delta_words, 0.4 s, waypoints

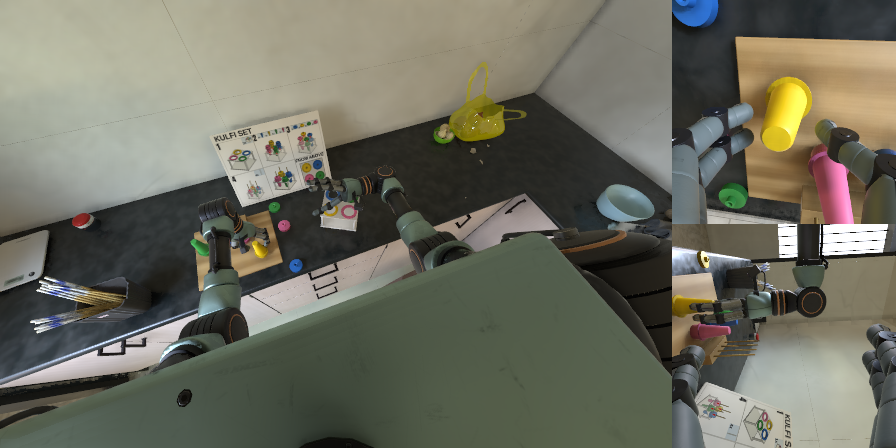R -64 572 395, -94 0 -34, 0 -100 0, 126, tips 0 -75 146, 12 74 147, -12 74 147. L -290 748 324, 12 99 4, -93 13 -33, 50, tips 0 34 145, 12 -33 147, -12 -33 147. Base. Head -20 61. Camera 832, 0 88 48, 100 0 0

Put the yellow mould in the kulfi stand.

R down 1 tipaway 0t500500500i500500500m500500500 L right 3 near 8 open 1t500501500i500500500m500500500 B500500500
